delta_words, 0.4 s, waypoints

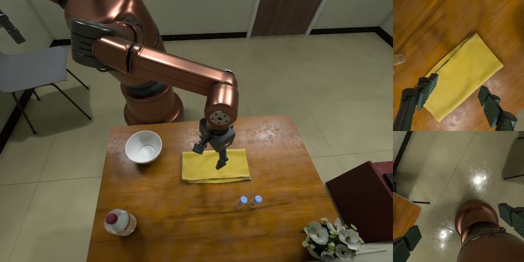R -614 348 608, 0 100 0, -77 0 63, 138. L 62 594 284, -1 100 0, -57 -1 82, 81. Camera 739, 1 84 54, 100 -1 0

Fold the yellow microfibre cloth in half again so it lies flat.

R right 0 L right 41 up 24 away 13 ccw 24 open 13
